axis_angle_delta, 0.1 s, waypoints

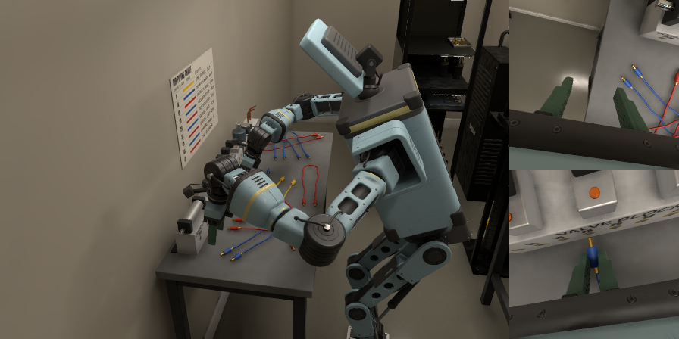R 586 -114 48, 42 1 -91, 1 -100 0, 13. L 503 439 189, 16 0 -99, -1 -100 0, 60. Base. Camera 148 1340 916, 22 -85 -48, -97 -23 -4

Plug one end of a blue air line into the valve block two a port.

right position: 0.6 -0.1 0.0; rotation: 0.29 -0.11 -0.95 0.3; gripper: 0.0
left position: -0.1 0.0 0.1; rotation: 0.46 -0.71 -0.54 0.5
base: 0.0 0.0 0.0
